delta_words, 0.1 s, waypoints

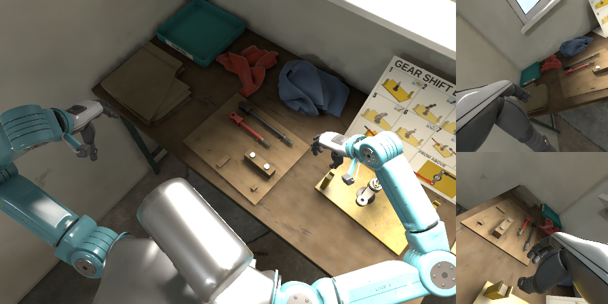R 234 876 416, 1 100 0, -59 1 81, 42, tips 15 20 125, 24 77 126, 6 76 125. L -334 671 395, 0 100 0, -24 0 -97, 96, tips 15 12 123, 21 -106 124, 4 -106 125. Base. Camera 1830, -5 89 45, 100 5 0

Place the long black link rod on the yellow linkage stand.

R left 34 down 11 away 40 cw 16 close 10t500506499i500493500m500494500 L down 1 away 1 tipaway 0 B500500500
